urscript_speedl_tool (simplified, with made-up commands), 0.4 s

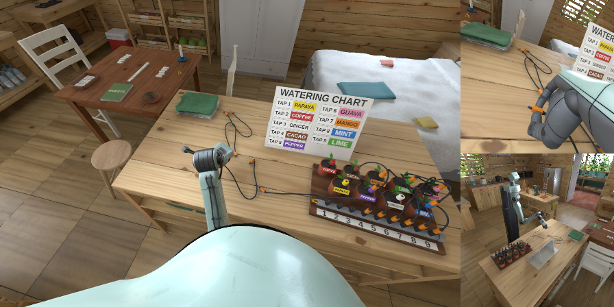R -63 682 475, -19 97 14, 56 -1 83, 2, tips 23 40 128, 25 68 130, 8 54 76, -13 51 67. Base. Camera 1575, 0 79 61, 100 0 0

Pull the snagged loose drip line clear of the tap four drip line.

speedl(in_tool([0.067, -0.028, 0.005, 0.00, 0.00, 0.00]), a=5)
rq_move(255)
set_thumb([0.000, 0.000, -0.002])
set_index([0.000, 0.000, 0.000])
set_middle([0.000, 0.000, 0.000])
set_ring([0.000, 0.000, 0.000])
set_base([0.000, 0.000, 0.000])
